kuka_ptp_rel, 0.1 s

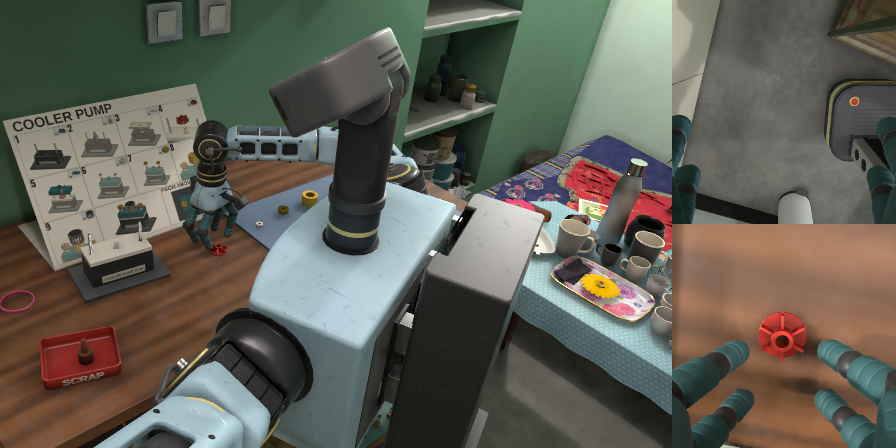R joints 68 62 -74 94 -100 88 127, 491 -332 36, 0 0 -100, 10 99 0, 42, tips 19 -29 131, 19 29 131, -19 29 131, -19 -29 131. L joints 30 119 -26 111 -64 88 -83, 337 471 221, 0 0 -100, 0 -100 0, 112, tips 19 66 131, 19 -66 131, -19 -66 131, -19 66 131. Torso joints 634. Base. Camera -160 576 811, 32 -78 -55, -89 -44 11

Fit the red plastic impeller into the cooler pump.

R: PTP_REL {A1 -0.08, A2 -0.17, A3 -0.02, A4 -0.18, A5 -0.09, A6 -0.09, A7 0.00}
R: GRIP(42.0)
